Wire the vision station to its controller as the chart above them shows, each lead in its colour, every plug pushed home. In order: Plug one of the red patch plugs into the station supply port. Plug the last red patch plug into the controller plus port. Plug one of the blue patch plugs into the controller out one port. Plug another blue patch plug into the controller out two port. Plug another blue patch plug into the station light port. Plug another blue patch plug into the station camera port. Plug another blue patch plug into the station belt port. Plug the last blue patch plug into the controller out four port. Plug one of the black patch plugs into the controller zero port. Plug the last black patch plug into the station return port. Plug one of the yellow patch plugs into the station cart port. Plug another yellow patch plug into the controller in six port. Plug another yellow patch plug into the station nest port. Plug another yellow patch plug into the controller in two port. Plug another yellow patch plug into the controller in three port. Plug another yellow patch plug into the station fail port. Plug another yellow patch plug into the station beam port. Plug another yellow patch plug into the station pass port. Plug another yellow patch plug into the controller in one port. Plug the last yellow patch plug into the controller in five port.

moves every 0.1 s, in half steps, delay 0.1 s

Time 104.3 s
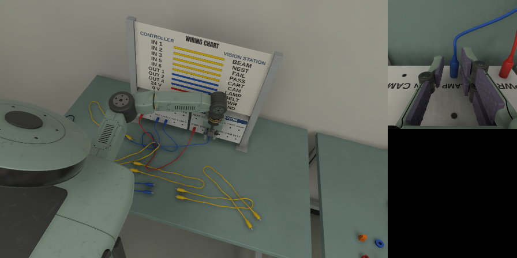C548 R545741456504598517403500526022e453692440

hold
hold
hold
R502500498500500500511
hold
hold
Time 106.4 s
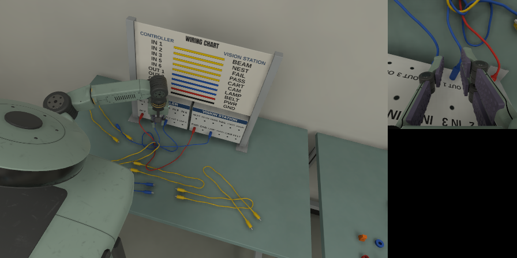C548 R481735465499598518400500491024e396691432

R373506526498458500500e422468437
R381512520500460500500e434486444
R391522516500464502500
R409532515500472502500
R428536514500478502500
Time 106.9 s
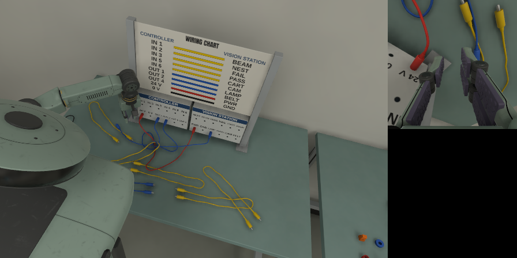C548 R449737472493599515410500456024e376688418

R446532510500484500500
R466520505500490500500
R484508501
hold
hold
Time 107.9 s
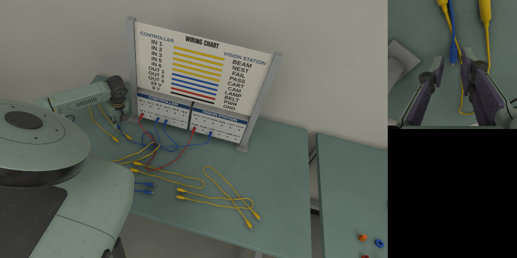C548 R438748471491599514417500445024e369693412

R500534492
R500522496
R500512498
R500504500
R500504500500500500476
hold
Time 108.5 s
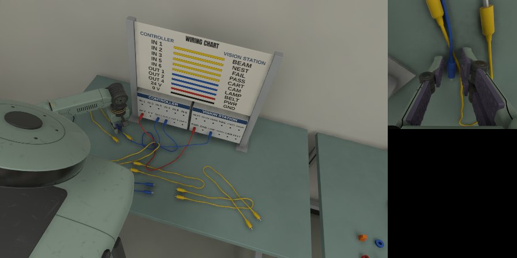C548 R438754470491599514416500445024e368696412

hold
hold
R502502502
hold
R502496502
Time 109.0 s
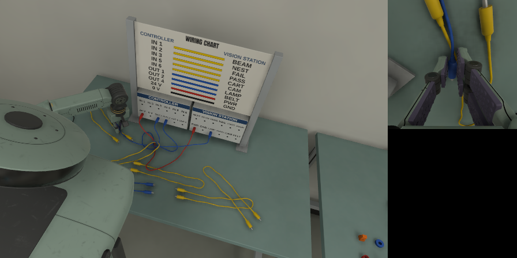C548 R438755470490599514416499445012e368696412

R502472502
R502444500
R500430498
R500432500
R500458502
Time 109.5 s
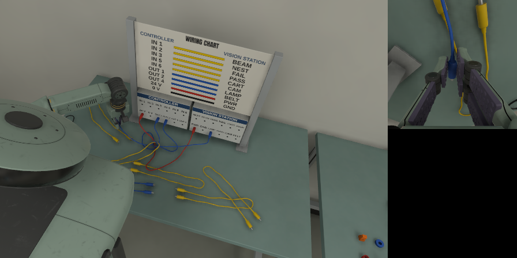C548 R438745470491599514416500445012e369691411

hold
R500500500
hold
R504498498
R530490491500504500500e515498517
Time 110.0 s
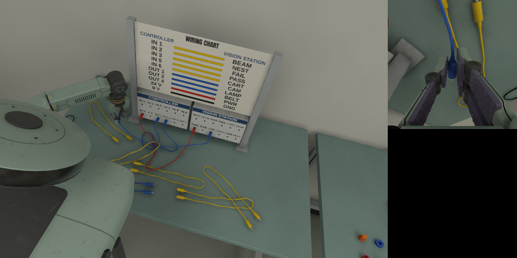C548 R438740470491599514416500445012e369689411

R563480480500510500500e531492531
R597476467500516500500
R621476458500520500500
R634482452500524500500
R634490452500526500500
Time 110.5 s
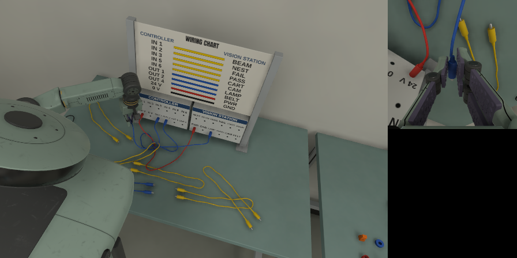C548 R457735463492598515411500454012e379685420

R634498454500526500500
R636504454500526498500
R634508456500526498500
R634510454500528498500
R630506454500528498500
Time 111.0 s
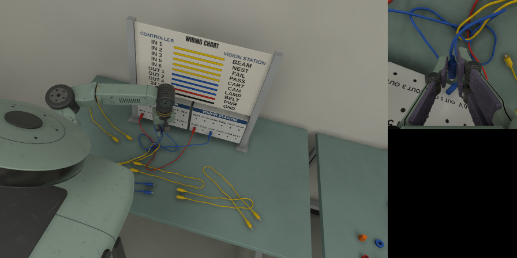C548 R492735451495598517403499476012e405681434

R624504456500528498500
R627502458500528498500
R629504460500528498500
R633504458500526498500
R631504460502526498500
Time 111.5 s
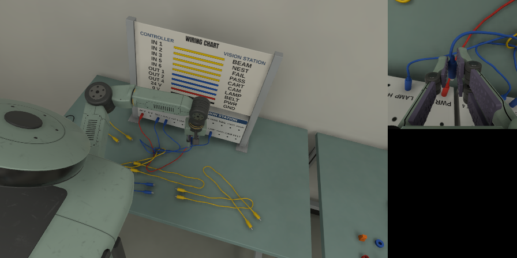C548 R526736439499599517400499502012e437681439

R625504468502524498500e617514484
R617508482502522498500e605520479
R587518519500518498500
R560526552500514496500
R530524561500508496500
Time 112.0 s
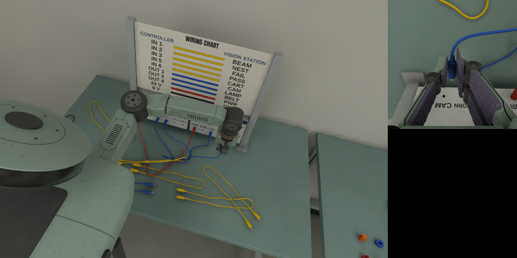C548 R557738433502598517403498522012e466685435

R514516552
R507508536
R505504524
R504502514
R502500510
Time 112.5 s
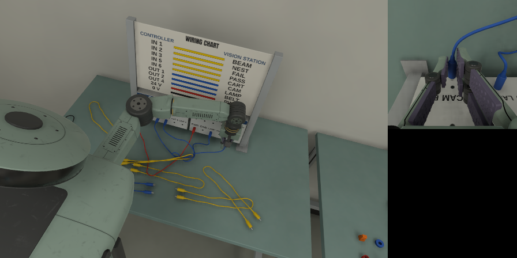C548 R562742444505598517403500526012e469688435

hold
R500500502
hold
hold
hold
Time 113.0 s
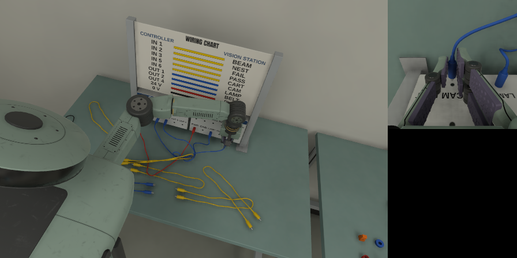C548 R563742446505598517403500526012e469688435

hold
R502498508
R501498516
R503498520
R505498518
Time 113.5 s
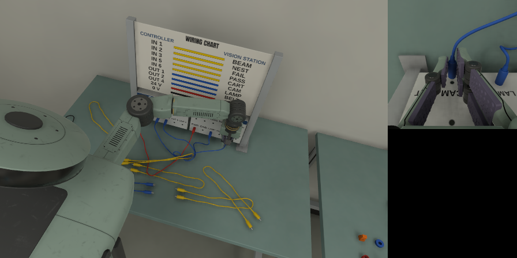C548 R563742447505598517403500526012e470688435

R507498516502500500500
R507500518
R507500518
R507500516
R506500512
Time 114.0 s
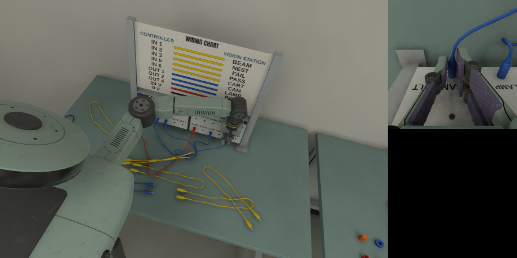C548 R564742451504599517403499526012e472689434

R504500510502500498514
R502500506502500498500
R502500504
R500498500500500500496
hold
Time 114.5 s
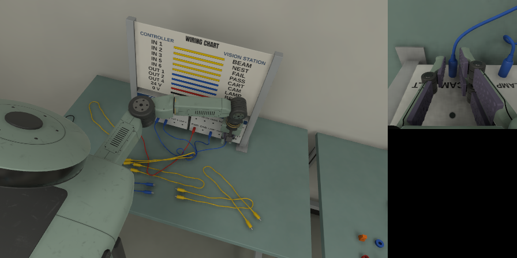C548 R564742451505598518403500525023e471689434

hold
hold
hold
R500500500
hold
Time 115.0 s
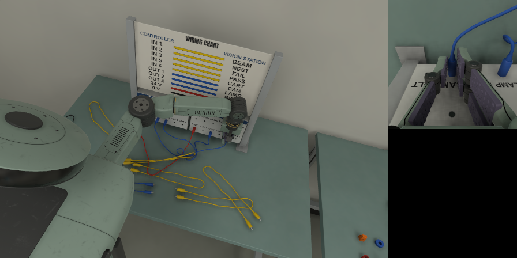C548 R564741451504598518403500525013e471688434

hold
R500500500498500500511
hold
hold
hold
